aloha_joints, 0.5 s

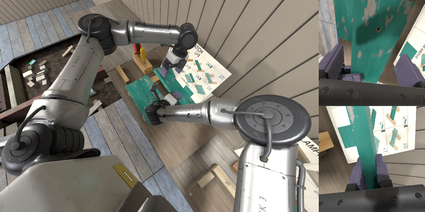R joints 100 -17 -125 104 36 -97 -127, 455 137 220, 93 -2 -38, 37 -13 92, 18. L joints 92 40 -95 89 103 -102 124, 527 240 266, -32 8 -94, 91 -25 -33, 94. Torso joints 349. Base. Head 41 68. Camera 203 38 713, 28 25 -93, 66 -75 0
[1.599, 0.698, -1.662, 1.557, 1.790, -1.776, 2.169, 1.00, 1.741, -0.300, -2.175, 1.817, 0.635, -1.690, -2.210, 0.19, 0.349, 0.000, 0.000, 0.000, 0.719, 1.183]

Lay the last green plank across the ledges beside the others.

[1.590, 0.602, -1.661, 1.557, 1.836, -1.788, 2.269, 1.00, 1.729, -0.299, -2.174, 1.803, 0.601, -1.688, -2.250, 0.10, 0.350, 0.000, 0.000, 0.000, 0.718, 1.183]
